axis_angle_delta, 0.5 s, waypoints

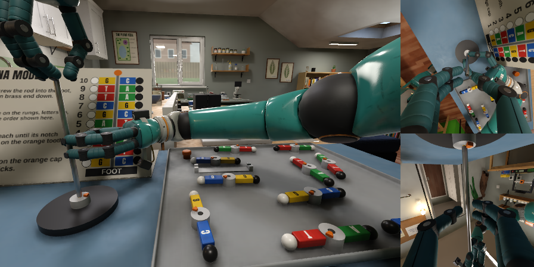R 530 41 125, -30 95 1, -95 -30 0, 16, tips 0 -17 145, 12 17 147, -12 16 147. L 521 41 241, 0 1 -100, 75 -66 0, 14, tips 0 16 145, 12 -16 146, -12 -15 147. Base. Head -24 15. Camera 191 -38 217, 88 -39 -26, -40 -91 0

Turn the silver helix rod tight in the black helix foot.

right position: 0.0 0.0 0.0; gripper: 1.7; thumb: 0.0 0.0 0.0; index: 0.0 0.0 0.0; middle: 0.0 0.1 0.0
left position: 0.9 0.1 0.0; rotation: 0.00 -0.01 1.00 66.0; gripper: 1.4; thumb: 0.0 0.0 0.0; index: 0.0 0.0 0.0; middle: 0.0 0.0 0.0
base: 0.0 0.0 0.0
